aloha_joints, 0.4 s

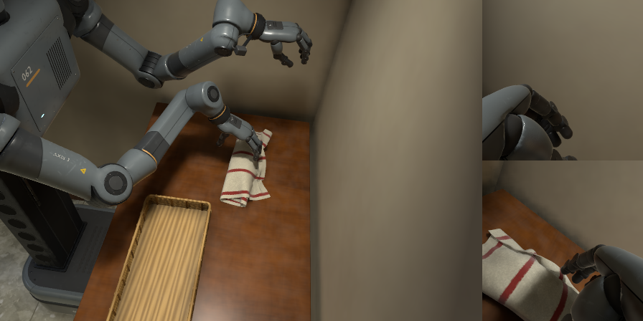R joints 49 5 -64 79 10 -84 78, 570 131 72, 0 0 -100, 100 -5 0, 96, tips 17 -13 122, 29 106 123, 6 107 124, -18 107 121. L joints 37 14 -9 104 -12 -78 26, 696 228 344, 48 15 -86, -85 -14 -50, 21, tips 16 -28 123, 25 -65 125, 6 -65 124, -14 -66 121. Torso joints 676. Base. Camera 609 -643 943, -2 64 -77, 99 12 8
[0.637, 0.239, -0.152, 1.821, -0.209, -1.361, 0.450, 0.21, 0.016, -0.028, 0.123, 0.025, -0.065, 0.125, 0.006, -0.065, 0.124, -0.014, -0.066, 0.121, 0.854, 0.084, -1.120, 1.383, 0.169, -1.470, 1.353, 1.00, 0.017, -0.013, 0.122, 0.029, 0.106, 0.123, 0.006, 0.107, 0.124, -0.018, 0.107, 0.121, 0.676, 0.000, 0.000, 0.000]

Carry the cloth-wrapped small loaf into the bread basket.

[0.637, 0.239, -0.152, 1.821, -0.209, -1.360, 0.450, 0.22, 0.017, -0.028, 0.123, 0.025, -0.065, 0.125, 0.006, -0.065, 0.124, -0.014, -0.065, 0.121, 0.840, 0.075, -1.137, 1.331, 0.155, -1.417, 1.363, 1.00, 0.017, -0.013, 0.122, 0.029, 0.106, 0.123, 0.006, 0.107, 0.124, -0.018, 0.107, 0.121, 0.676, 0.000, 0.000, 0.000]
